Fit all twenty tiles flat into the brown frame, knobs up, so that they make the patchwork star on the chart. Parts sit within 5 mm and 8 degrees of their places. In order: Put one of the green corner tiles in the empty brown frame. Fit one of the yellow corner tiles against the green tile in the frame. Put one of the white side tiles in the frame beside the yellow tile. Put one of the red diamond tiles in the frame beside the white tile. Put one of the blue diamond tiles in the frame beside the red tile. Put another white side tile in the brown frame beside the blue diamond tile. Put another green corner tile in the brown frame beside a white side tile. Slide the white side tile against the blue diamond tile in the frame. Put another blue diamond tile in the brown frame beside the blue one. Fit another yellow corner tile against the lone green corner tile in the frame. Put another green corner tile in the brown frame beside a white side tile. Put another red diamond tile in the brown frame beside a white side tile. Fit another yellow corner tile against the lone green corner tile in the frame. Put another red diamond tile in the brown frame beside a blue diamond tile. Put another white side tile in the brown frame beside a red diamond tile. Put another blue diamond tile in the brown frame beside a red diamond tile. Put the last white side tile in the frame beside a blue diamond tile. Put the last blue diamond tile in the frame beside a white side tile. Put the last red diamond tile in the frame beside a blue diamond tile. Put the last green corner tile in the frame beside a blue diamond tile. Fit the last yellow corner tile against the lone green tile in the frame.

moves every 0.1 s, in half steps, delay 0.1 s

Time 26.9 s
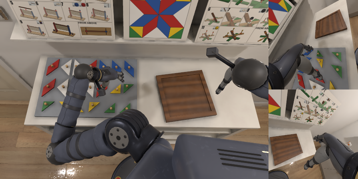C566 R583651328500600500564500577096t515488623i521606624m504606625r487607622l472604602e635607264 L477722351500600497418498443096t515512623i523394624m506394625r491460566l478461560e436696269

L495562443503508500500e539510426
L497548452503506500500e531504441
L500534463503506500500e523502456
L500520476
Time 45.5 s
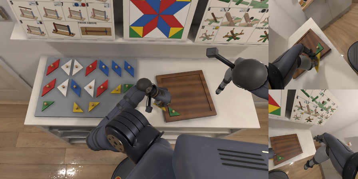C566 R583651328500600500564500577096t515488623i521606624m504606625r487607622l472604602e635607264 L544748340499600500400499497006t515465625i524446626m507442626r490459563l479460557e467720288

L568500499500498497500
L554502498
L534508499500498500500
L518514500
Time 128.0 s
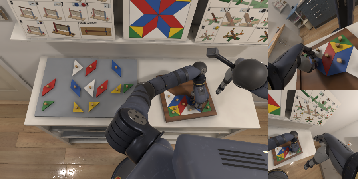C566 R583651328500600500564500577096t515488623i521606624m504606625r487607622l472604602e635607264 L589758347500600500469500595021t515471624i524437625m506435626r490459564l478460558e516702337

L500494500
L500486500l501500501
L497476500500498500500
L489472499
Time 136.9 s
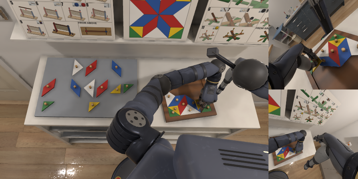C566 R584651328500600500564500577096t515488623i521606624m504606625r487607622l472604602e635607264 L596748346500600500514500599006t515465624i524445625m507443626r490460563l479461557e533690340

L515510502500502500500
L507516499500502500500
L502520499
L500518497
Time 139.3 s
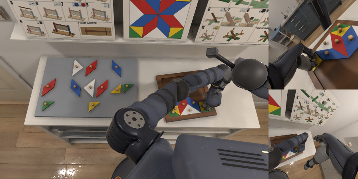C566 R583651328500600500564500577096t515488623i521606624m504606625r487607622l472604602e635607264 L604758345500600500518500598006t515465624i524445625m507443625r490460563l479461557e549684333

Lt500502500i500498500m500497500r500500501
Lt500503500i500496500m500496500
Lt500505500i500495500m500495500
Lt500505500i500492500m500494500r500500501l500500501
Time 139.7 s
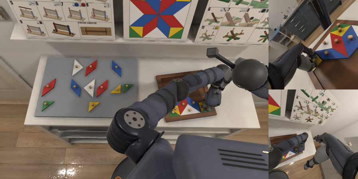C566 R584651328500600500564500577096t515488623i521606624m504606625r487607622l472604602e635607264 L604758345500600500518500598012t515468624i524442625m507440625r490460563l479461557e549685333

Lt500503500r500500502l500500502
hold
L500498500l500500502
L499492498r500500501
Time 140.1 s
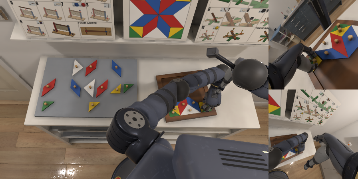C566 R584651328500600500564500577096t515488623i521606624m504606625r487607622l472604602e635607264 L604758345500600500518500598022t515472624i524435625m507435625r490460565l479461559e549685333

L497486500
L497480500
L497474500500496500500
L490472501500490500500
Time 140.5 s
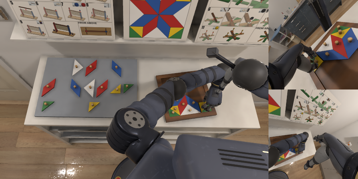C566 R584651328500600500564500577096t515488623i521606624m504606625r487607622l472604602e635607264 L603754345500600500517500598022t515472624i524435625m507435625r490460566l478461560e546685334

L481474503500486500500
L473476508500478500500
L464480510500470500500
L457490511499466498500
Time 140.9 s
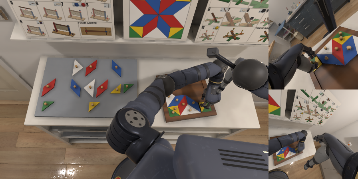C566 R584651328500600500564500577096t515488623i521606624m504606625r487607622l472604602e635607264 L599749346500600500503500600022t515472624i524435625m507435625r490460566l478461560e535689339

L455498510499464498500
L455500510500462500500
L455502510498462501500e422518508
L457502509498462501500
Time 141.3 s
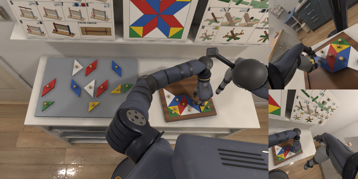C566 R583651328500600500564500577096t515488623i521606624m504606625r487607622l472604602e635607264 L589748349500600500475500597022t515472624i524435625m507435625r490460566l478461560e517696342

L457500509500464500500
L455500510500464500500
L454500508500462500500
L455498510499462498500
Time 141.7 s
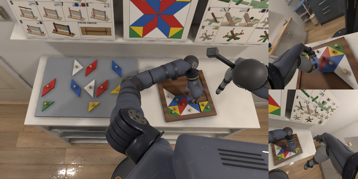C566 R583651328500600500564500577096t515488623i521606624m504606625r487607622l472604602e635607264 L579748351500600500448500586022t515472624i524435625m507435625r490460566l478461560e500699342

L455498513499464498500
L454500511500464500500
L451500511500464500500
L451500511500462500500
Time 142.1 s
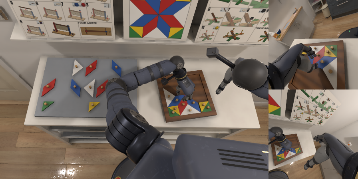C566 R583651328500600500564500577096t515488623i521606624m504606625r487607622l472604602e635607264 L569748353500600500426500567022t515472624i524435625m507435625r490460566l478461560e484700340

L453500510500462500500
L454500508500464500500
L456500507500464500500
L457502509500462500500
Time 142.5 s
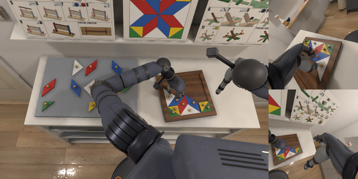C566 R583651328500600500564500577096t515488623i521606624m504606625r487607622l472604602e635607264 L558748356500600500410500543022t515472624i524435625m507435625r490460566l478461560e469698336

L457502511500462500500
L455500513500464500500
L455500513500464500500
L457500511500464500500
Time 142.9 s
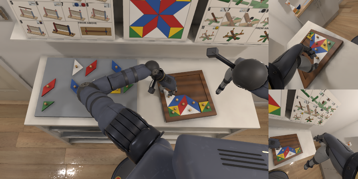C566 R583651328500600500564500577096t515488623i521606624m504606625r487607622l472604602e635607264 L548748358500600500401500516022t515472624i524435625m507435625r490460566l478461560e456694331

L458500510501464502500
L460500512501462502500
L458502510500462500500
L455502510500464500500
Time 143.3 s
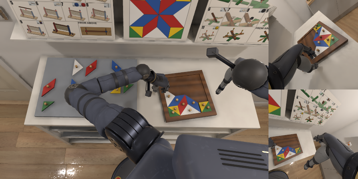C566 R583651328500600500564500577096t515488623i521606624m504606625r487607622l472604602e635607264 L539748361500600500401500487022t515472624i524435625m507435625r490460566l478461560e445688326

L455500510500464500500
L455500510500462500500
L457500509500462500500
L456500507498462501500
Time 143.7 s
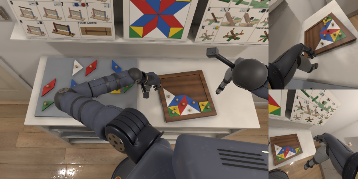C566 R583651328500600500564500577096t515488623i521606624m504606625r487607622l472604602e635607264 L529748363501600500409501459022t515472624i524435625m507435625r490460566l478461560e438684319

L456502507500464503500e486520445
L456500507501464502500
L455500510501462502500
L455500510500462500500
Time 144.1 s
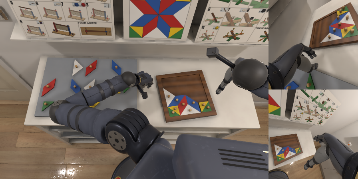C566 R583651328500600500564500577096t515488623i521606624m504606625r487607622l472604602e635607264 L519748365500600500424500435022t515472624i524435625m507435625r490460566l478461560e434687308

L458500510500464500500
L455502510500464503500
L455500510500462503500
L455498510500462500500
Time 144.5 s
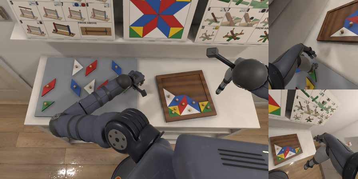C566 R583651328500600500564500577096t515488623i521606624m504606625r487607622l472604602e635607264 L509748367500600500446500416022t515472624i524435625m507435625r490460566l478461560e434693296

L455498510500464500500
L460502509501466502500
L465508509501470502500
L473512508500476500500
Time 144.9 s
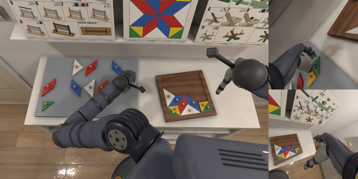C566 R583651328500600500564500577096t515488623i521606624m504606625r487607622l472604602e635607264 L499748370500600500471500404022t515472624i524435625m507435625r490460566l478461560e437698287

L478514506498484501500
L486512502498490501500
L493510501500494500500
L497506500
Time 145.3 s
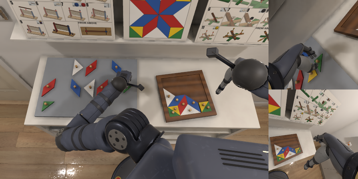C566 R583651328500600500564500577096t515488623i521606624m504606625r487607622l472604602e635607264 L495751371500600500482500402022t515472624i524435625m507435625r490460566l478461560e439701284

L500504497
hold
hold
hold
L504514499
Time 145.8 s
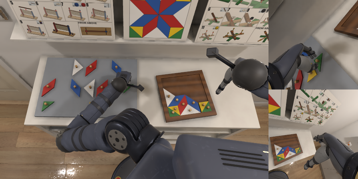C566 R583651328500600500564500577096t515488623i521606624m504606625r487607622l472604602e635607264 L495752370500600500483500402022t515472624i524435625m507435625r490460566l478461560e440701283

L507528499t500495500i500504500m500505500
L504528502
L501520502t500495500i499505500m500506500
L501510502t500495500i499505500m499506500
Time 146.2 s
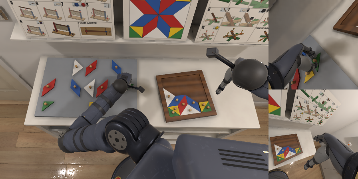C566 R583651328500600500564500577096t515488623i521606624m504606625r487607622l472604602e635607264 L496756370500600500483500402018t515470625i524437625m507437626r490460566l478461560e441703283

Lt500495500i500505500m500506500
Lt500497500i500505500m500503500
Lt499500499i500505500m500500499
Li500505500
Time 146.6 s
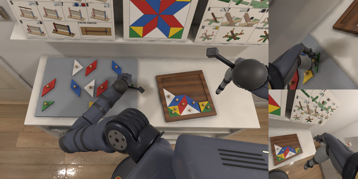C566 R583651328500600500564500577096t515488623i521606624m504606625r487607622l472604602e635607264 L496758371500600500483500402008t516466625i524444625m507442626r490460566l478461560e442704283

Lt500495499i500501500m500504499
Lr500500498l501500499
L500492500l501500498
L500482500r500500497
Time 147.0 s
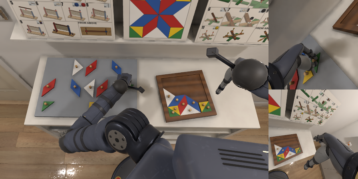C566 R583651328500600500564500577096t515488623i521606624m504606625r487607622l472604602e635607264 L496758371500600500483500402006t515465625i524447625m507442626r490460566l479461559e442704283

L502472499i500500499m499504498l500500498
L506468500
L517470504500498500500
L532474506
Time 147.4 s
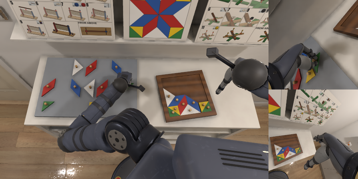C566 R583651328500600500564500577096t515488623i521606624m504606625r487607622l472604602e635607264 L496752371500600500483500402006t516465625i524446625m506442626r491460563l479461557e441702284

L550482509500496500500
L570488513500494500500e543532542
L583494515500494500500e556538549
L590498514500492500500e571542547
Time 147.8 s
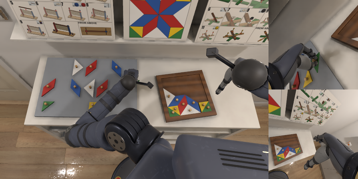C566 R583651328500600500564500577096t515488623i521606624m504606625r487607622l472604602e635607264 L507748373500600500486500401006t516465625i524446625m506443626r491460563l479461557e447707291

L594502513500492500500
L594504513500494500500
L594504513500494500500
L591502513500492500500
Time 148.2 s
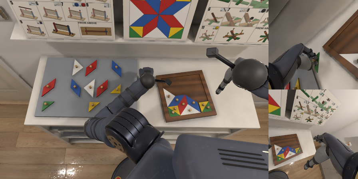C566 R583651328500600500564500577096t515488623i521606624m504606625r487607622l472604602e635607264 L527748376500600500491500400006t516465625i524446625m506443626r491460563l479461557e464716300

L583500512500492500500
L574500512500494500500
L559502512500496500500
L543504510t498496498
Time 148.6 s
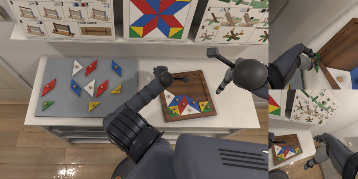C566 R584651328500600500564500577096t515488623i521606624m504606625r487607622l472604602e635607264 L546749379500600500497500400005t516465625i524446625m506443626r491460563l479461557e483721307

L528508507502498499500
L514512507
L507518502
L501520502
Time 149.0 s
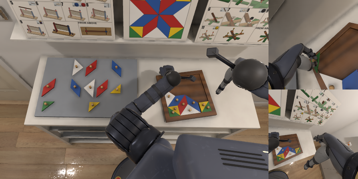C566 R584651328500600500564500577096t515488623i521606624m504606625r487607622l472604602e635607264 L553751381500600500499500400006t515465624i524446625m506442626r491460563l479461557e490721308

L500518500
L499512498
L499506498
L500502500
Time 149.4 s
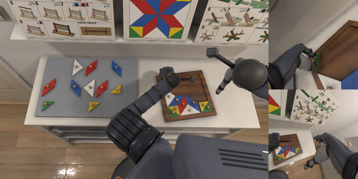C566 R583651328500600500564500577096t515488623i521606624m504606625r487607622l472604602e635607264 L553754381500600500499500400006t515465624i524446625m506442626r491460563l479461557e490721307

hold
hold
hold
L501504504
L502508506
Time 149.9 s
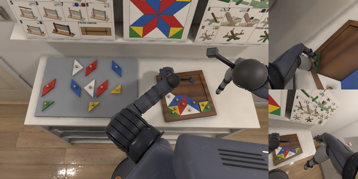C566 R583651328500600500564500577096t515488623i521606624m504606625r487607622l472604602e635607264 L553755381500600500499500400006t515465624i524446625m506443626r491460563l479461557e490721307

L500512503
L497514500
L496510501
L494504502
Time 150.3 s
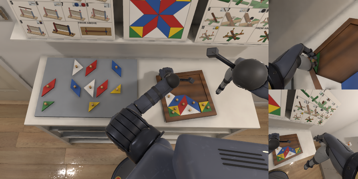C566 R584651328500600500564500577096t515488623i521606624m504606625r487607622l472604602e635607264 L553758382500600500499500400006t515465624i524446625m506442626r491460563l479461557e490721307

L491500505
L491498505
hold
L498500501t500497500m500503499
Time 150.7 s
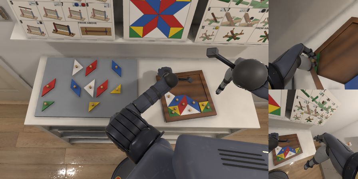C566 R583651328500600500564500577096t515488623i521606624m504606625r487607622l472604602e635607264 L552758383500600500499500400006t515465624i524446625m506443626r491460563l479461557e489721307

L500500500t500499500m500501500
L500500497t500501500i500499500m500499500
Lt500502500i500497500m500498500
Lt500503499i500496500m500497499
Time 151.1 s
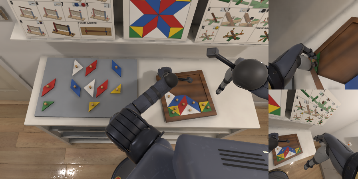C566 R584651328500600500564500577096t515488623i521606624m504606625r487607622l472604602e635607264 L552758383500600500499500400008t515466625i524446625m506441627r491460563l479461557e489721307

Lt500504499i500495500m500496499
Lt500505500i500492501m500493500r500500502l500500501
Lm500495500l500500502
Li500495501
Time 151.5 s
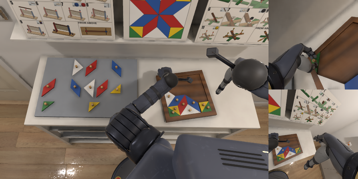C566 R583651328500600500564500577096t515488623i521606624m504606625r487607622l472604602e635607264 L552758383500600500499500400019t515471624i524438625m506436626r491460564l479461557e489721307

L500494500i500498500r499500502l500500502
L500486500
L497478503
L490474504t500499500
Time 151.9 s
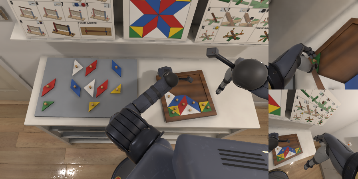C566 R583651328500600500564500577096t515488623i521606624m504606625r487607622l472604602e635607264 L552756383500600500499500400023t515472624i524435625m506434626r490460566l478461560e489721307

L474472504500502500500e475492511
L457474506500504500500
L436476509500508500500
L421478511498510501500
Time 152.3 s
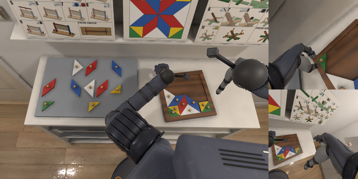C566 R584651328500600500564500577096t515488623i521606624m504606625r487607622l472604602e635607264 L545750384500600500496500400022t515471624i524435625m506434626r490460566l478461560e484720309

L411488514500510500500
L403500516499510498500
L395506517500512500500
L391504519500512500500
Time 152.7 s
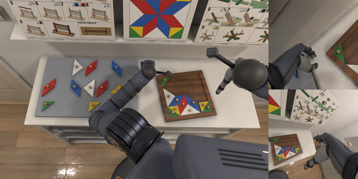C566 R583651328500600500564500577096t515488623i521606624m504606625r487607622l472604602e635607264 L524748387500600500488500401022t515471624i524435625m506434626r490460566l478461560e466715307

L391502519500510500500
L395500517500510500500
L395500517500512500500
L397500519500512500500
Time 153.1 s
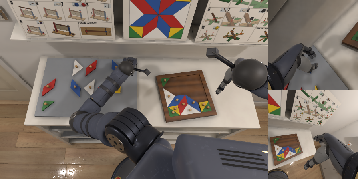C566 R583651328500600500564500577096t515488623i521606624m504606625r487607622l472604602e635607264 L500749391500600500479500402022t515471624i524435625m506434626r490460566l478461560e449706303

L398500518500510500500
L400500516500510500500
L400498516500510500500
L398498518501510502500
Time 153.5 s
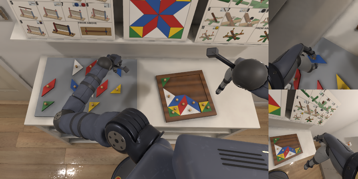C566 R583651328500600500564500577096t515488623i521606624m504606625r487607622l472604602e635607264 L477749395501600500471500404022t515471624i524435625m506434626r490460566l478461560e437695300

L397498516501512502500
L398500515500512500500
L406504514500510500500
L418508513500508500500
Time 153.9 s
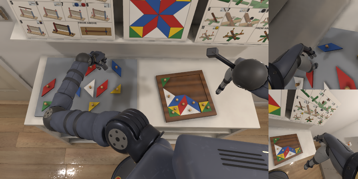C566 R583651328500600500564500577096t515488623i521606624m504606625r487607622l472604602e635607264 L455749399500600500463500407022t515471624i524435625m506434626r490460566l478461560e430686300

L437510510498508501500
L456508507
L473506505501504502500
L486506502
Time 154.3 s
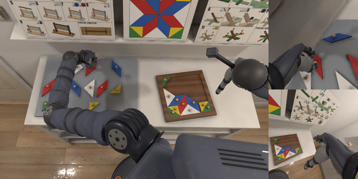C566 R583651328500600500564500577096t515488623i521606624m504606625r487607622l472604602e635607264 L442750401500600500458500409022t515471624i524435625m506434626r490460566l478461560e431685303

L494506500
L500504500
hold
L500500503
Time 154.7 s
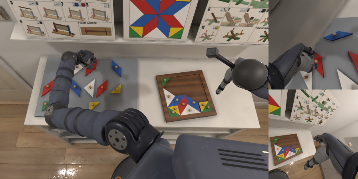C566 R583651328500600500564500577096t515488623i521606624m504606625r487607622l472604602e635607264 L441752402500600500458500409022t515471624i524435625m506434626r490460566l478461560e431685304

hold
hold
hold
L500514500
L501526502t500496500i500504500m500505500
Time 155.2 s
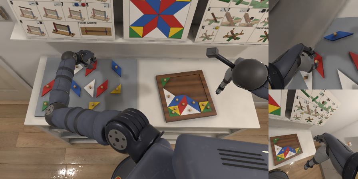C566 R583651328500600500564500577096t515488623i521606624m504606625r487607622l472604602e635607264 L440752402500600500458500409022t515471624i524435625m506434626r490460566l478461560e431685304

L500526503t500495500m500506500
L498520501t500495500i500505500m500506500
L500512500t500495500i500505500m500506500
Lt500495500i500505500m500506500
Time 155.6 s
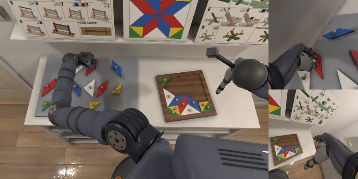C566 R583651328500600500564500577096t515488623i521606624m504606625r487607622l472604602e635607264 L440757402500600500458500409013t515467625i524439625m506440626r490460566l478461560e433688306

Lt500497500i500505500m500506499
Lt500501500i500505500m500501499
Li500505500
Lt500494498i500501499m500504498
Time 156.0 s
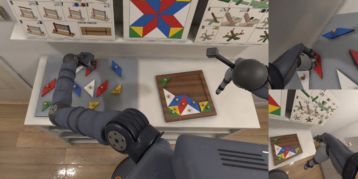C566 R583651328500600500564500577096t515488623i521606624m504606625r487607622l472604602e635607264 L440757402500600500458500409007t516466625i524445626m506443626r490460566l478461560e434688306

Lm500504499r500500498l501500498
L500490500
L500480500r500499497l500500498
L502470499i499501500
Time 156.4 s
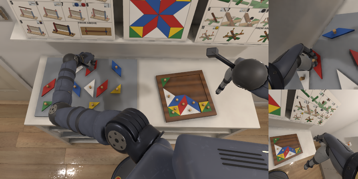C566 R583651328500600500564500577096t515488623i521606624m504606625r487607622l472604602e635607264 L440757402500600500458500409006t516465625i524446625m507443626r490460565l479461558e433688306

L506466498500502500500l500500499
L517468493500506500500
L535474488500512500500
L559484483500520500500
